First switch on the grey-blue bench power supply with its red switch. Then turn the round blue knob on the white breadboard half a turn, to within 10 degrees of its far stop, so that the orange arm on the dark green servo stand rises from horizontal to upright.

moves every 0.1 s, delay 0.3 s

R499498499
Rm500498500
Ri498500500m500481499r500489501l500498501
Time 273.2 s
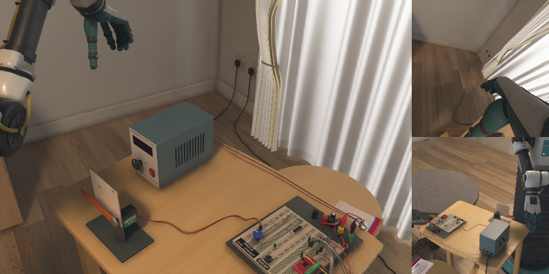C534 R440590464500600500523500597096t515488623i521606624m504606625r487607622l472604602e408588383

Ri496500500m500456485r500458494l502476507
Ri495500500m502446462r502437467l506446496
Rm502461457r503452448l507440467
Ri498500500m502484471l504464455
Rl501491467
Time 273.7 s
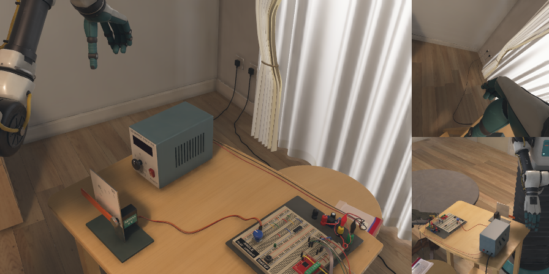C534 R440590464500600500523500597079t515488623i517606624m504559607r488560612l475574609e408588383

Rm500499494l500501488
Rm500500495r500500495l501500495
R498495499l501501496
R498488499r500500498l501500498e501490500
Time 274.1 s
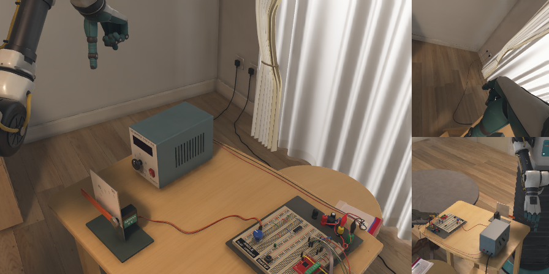C534 R440589464500600500523500597071t515488623i515605624m506543578r490540570l478538563e408588383

R499478499r500500499l500501499e501480499
R499471500e501473499
R499473499e501474499
R499477499e501476498
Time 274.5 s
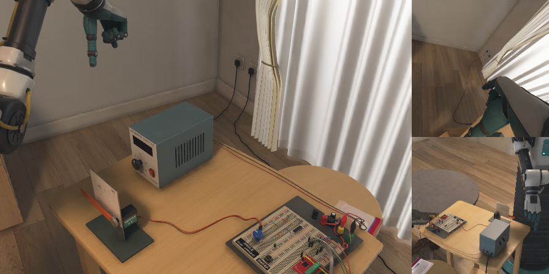C534 R440585464500600500523500597072t515488623i515606624m506543574r490540567l479539560e408584384

R499480499e501478496
R499487500e500482495
hold
hold
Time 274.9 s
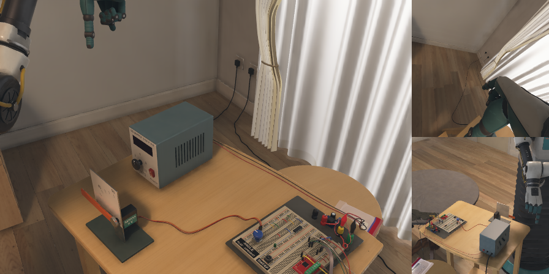C534 R440575464500600500523500597072t515488623i515606624m506543574r490540566l479539560e409574383

hold
hold
hold
R499500491501503502500t500504501i500496501
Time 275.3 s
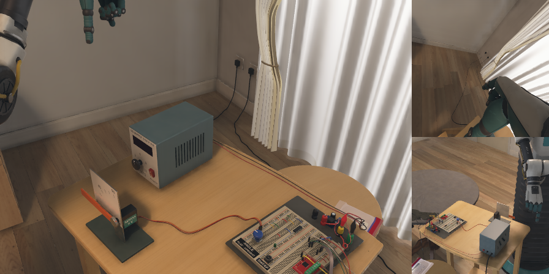C534 R440575464500600500523500597072t515488623i515606624m506543574r490540566l479539560e408572382

R499504482502506504500t500512502i500489502
R500509473503509507500t500513501i500486501
R500512468504511509500t500512500i500487500
R501514466503513510500t500510500i500490500
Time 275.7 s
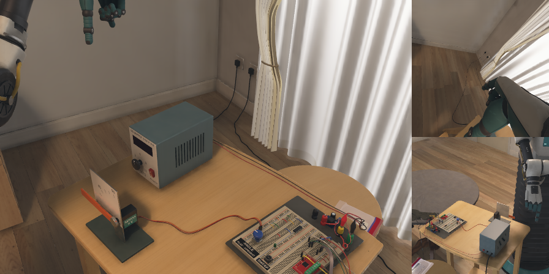C534 R440576461497600501527500596063t515493624i515600625m506543574r490540566l479539560e408574380

R501515468502514511500t500505500i500495500
R502514473501515512500t500504500i500496500
R502515476500515512500t500514499i500486499m500500498r500501498l500500498
R502515479499515512500t500504500i500495500m500501500r500501500l500499500
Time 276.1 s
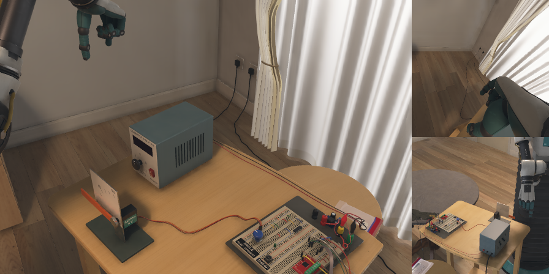C534 R440582449485599508543500590042t515507625i515585626m506543574r490540566l479539560e408583369

R502515481499515512500t500498500i500504500m500500501r500500501l500500501
R502514484498515512500
R502515486497515512500
R502515488496515511500
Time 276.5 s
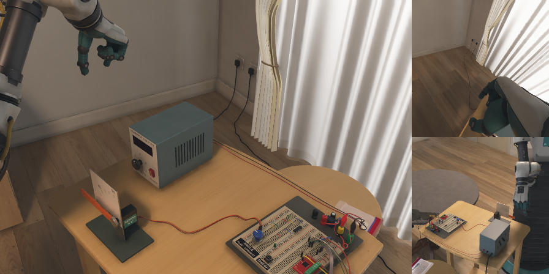C534 R440588440470595512560509579034t515513625i515579625m506544574r490540566l479539559e410589359

R501515488496515511500
R500515487496516510500
R500514486495516510500
R499514484494516509500
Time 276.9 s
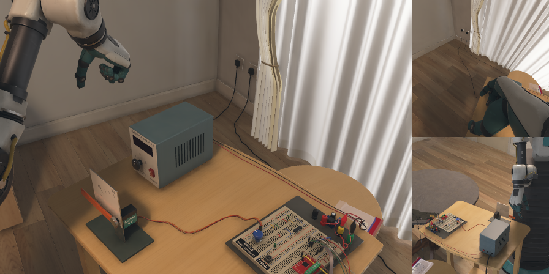C534 R441595435458589516573523564039t515510625i515584625m506543574r490540566l479539560e413591353

R498513483494516509500
R498513482494516508500
R498512481494516507500
R499513480494517506500
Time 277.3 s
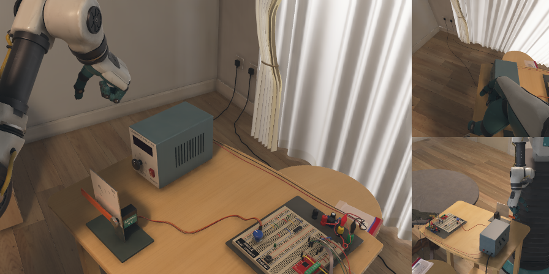C534 R441601429450584520581537545039t515510625i515584625m506543574r490540566l479539560e413593348

R501514479495518505500
R504514479497518504500
R507514479498518503500
R510515480499519501500
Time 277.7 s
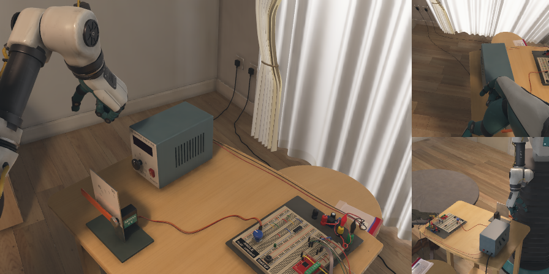C534 R441606422448581526585548521039t515510625i515584625m506543574r490540566l479539560e412595341

R514516481501519500500
R518516482503518499500
R521516483505518498500
R522515484507517497500
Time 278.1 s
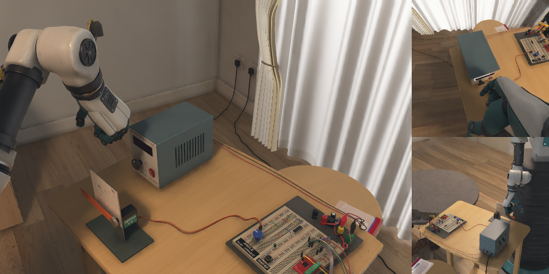C534 R445613414455580538587550498039t515510625i515584625m506543574r490540566l479539560e412597331

R522513487508514497500
R519510490507511497500
R513506493506507498500
R506503496504504499500
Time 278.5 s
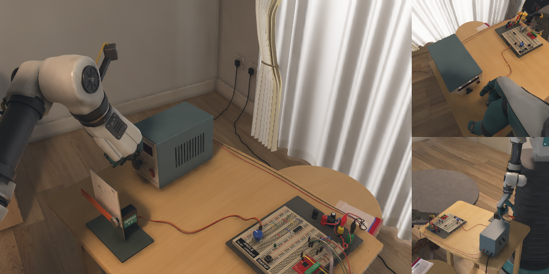C534 R455619408467578554586548483039t515510625i515584625m506543574r490540566l479539560e417597317

R502500499
hold
hold
hold
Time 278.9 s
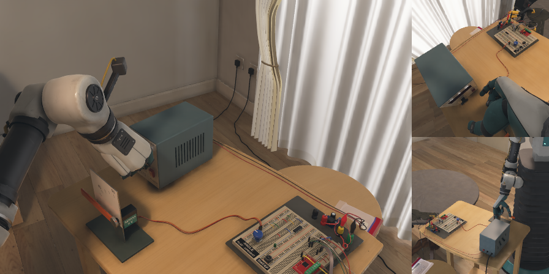C534 R459621406473575561585548479039t515510625i515584625m506543574r490540566l479539560e420596310

hold
hold
R498498501
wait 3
R499505503
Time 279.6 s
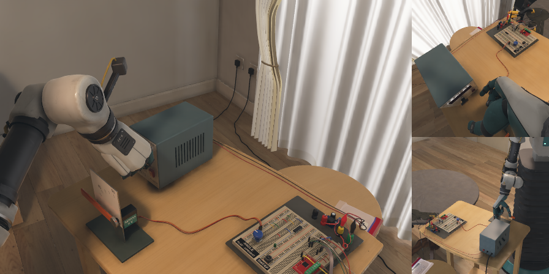C534 R459621407473575561585548479039t515510625i515584625m506543574r490540566l479539560e420596311

R498512506
R498519509
R499522511
R501520511
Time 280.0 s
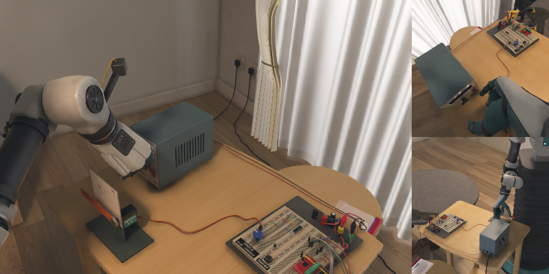C534 R458623408473575561585548479039t515510625i515584625m506543574r490540566l479539560e419596312

R503515510
R503507507
R503501504
R502496503
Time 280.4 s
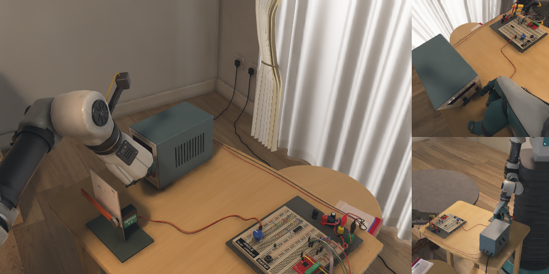C534 R459632412473575561585548479039t515510625i515584625m506543574r490540566l479539560e418597315

R502494503
R501495503
hold
Ri500501500
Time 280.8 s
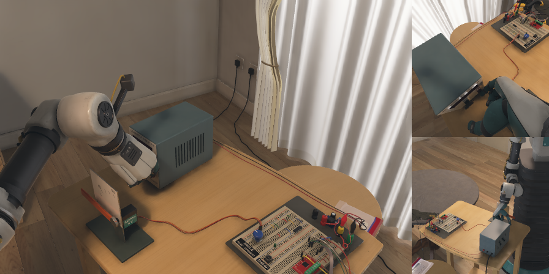C534 R460631413473575561585548479039t515510625i515584625m506543574r490540566l479539560e419597316

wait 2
R495493496
R493487490499499499500i501502500
R502483481495496497500i501501500
R516482474491493494500t500505500i500494500
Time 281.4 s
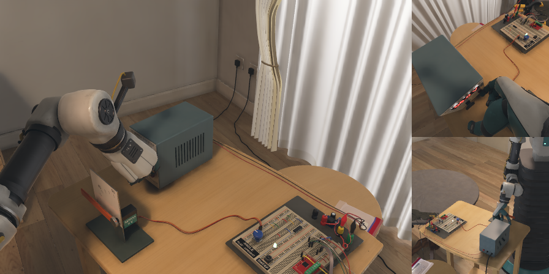C534 R460631413473575561585548479039t515509625i514584625m506543574r490540566l479539560e419597316

R529484470490490491500t500511500i500487500
R536489470490488490500t500511500i500488500
R540495472491486490500t500509500i500495500
R542499475491486490500t500502500i500496500
